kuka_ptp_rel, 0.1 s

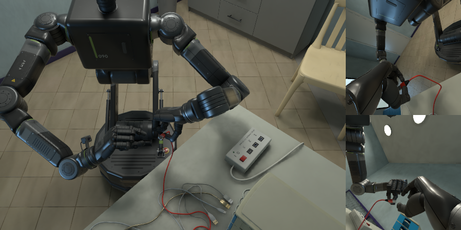R joints 84 18 -99 72 -149 -63 -139, 479 132 182, -12 97 -19, -21 16 96, 11, tips 15 28 124, 15 65 126, 7 44 74, -10 40 66, -22 39 59. L joints 59 45 -24 102 109 -99 -84, 458 192 164, 30 -34 -89, 60 80 -10, 6, tips 18 -29 107, 18 -56 109, 6 -44 65, -10 -42 57, -22 -42 52. Torso joints 181. Camera 942 224 826, -65 1 -76, 1 100 0

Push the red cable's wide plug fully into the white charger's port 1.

R: PTP_REL {A1 -0.45, A2 -1.27, A3 0.13, A4 -1.30, A5 0.15, A6 -0.58, A7 0.33}
R: GRIP(5.9)
R: SET_thumb({thumb_x 0.1, thumb_y 3.5, thumb_z -0.5})
R: SET_index({index_x 0.6, index_y -4.5, index_z -1.0})
L: GRIP(0.0)
